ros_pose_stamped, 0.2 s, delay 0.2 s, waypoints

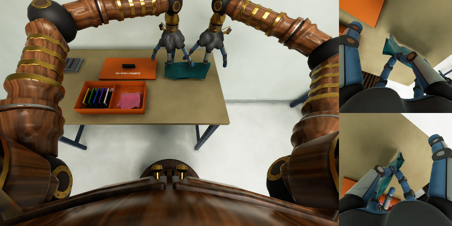R 734 -213 1013, 0 0 -100, -97 26 0, 0, tips 0 -8 179, 115 0 177, -1 10 178, -124 0 174. L 734 -14 1013, 0 0 -100, 97 -25 0, 0, tips 0 9 179, 116 0 177, 0 -10 178, -124 0 174. Base. Head 0 61. Camera 104 -2 1530, 48 0 -88, 0 -100 0
right_pose: {position: {x: 0.7342, y: -0.2126, z: 1.0133}, orientation: {x: 0.609, y: -0.793, z: -0.001, w: 0.000}}
right_gripper: {position: 0.0000}
right_thumb: {thumb_x: 0.0000, thumb_y: -0.0082, thumb_z: 0.1790}
right_index: {index_x: 0.1154, index_y: 0.0001, index_z: 0.1772}
right_middle: {middle_x: -0.0005, middle_y: 0.0101, middle_z: 0.1783}
right_ring: {ring_x: -0.1238, ring_y: 0.0001, ring_z: 0.1743}
left_pose: {position: {x: 0.7341, y: -0.0143, z: 1.0133}, orientation: {x: 0.790, y: 0.613, z: -0.001, w: 0.001}}
left_gripper: {position: 0.0000}
left_thumb: {thumb_x: 0.0000, thumb_y: 0.0086, thumb_z: 0.1788}
left_index: {index_x: 0.1155, index_y: -0.0003, index_z: 0.1772}
left_middle: {middle_x: 0.0000, middle_y: -0.0097, middle_z: 0.1783}
left_ring: {ring_x: -0.1242, ring_y: 0.0003, ring_z: 0.1741}
base: {forward: 0.0000, left: 0.0000, turn_left: 0.000}
head: {pan: -0.001, tilt: 1.066}

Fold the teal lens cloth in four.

right_pose: {position: {x: 0.7345, y: -0.2127, z: 1.0131}, orientation: {x: 0.609, y: -0.793, z: -0.001, w: 0.000}}
right_thumb: {thumb_x: 0.0000, thumb_y: 0.0258, thumb_z: 0.1529}
right_index: {index_x: 0.1159, index_y: 0.0001, index_z: 0.1766}
right_middle: {middle_x: 0.0005, middle_y: -0.0350, middle_z: 0.1387}
right_ring: {ring_x: -0.1288, ring_y: 0.0001, ring_z: 0.1709}
left_pose: {position: {x: 0.7340, y: -0.0140, z: 1.0128}, orientation: {x: 0.790, y: 0.612, z: -0.001, w: 0.001}}
left_thumb: {thumb_x: 0.0000, thumb_y: -0.0250, thumb_z: 0.1529}
left_index: {index_x: 0.1154, index_y: -0.0003, index_z: 0.1773}
left_middle: {middle_x: 0.0001, middle_y: 0.0349, middle_z: 0.1386}
left_ring: {ring_x: -0.1296, ring_y: 0.0003, ring_z: 0.1710}
base: {forward: 0.0000, left: -0.0004, turn_left: 0.000}
